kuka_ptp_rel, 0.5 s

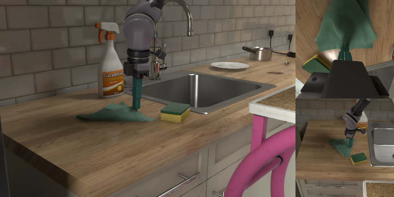R joints -37 41 3 107 -22 33 -28, 669 253 939, 9 -2 -100, 94 -33 9, 2. Camera -56 944 1236, 67 -69 -27, -72 -70 0

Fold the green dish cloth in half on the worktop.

PTP_REL {A1 -10.03, A2 -1.81, A3 -8.71, A4 0.43, A5 -0.62, A6 1.49, A7 14.74}
GRIP(0.4)
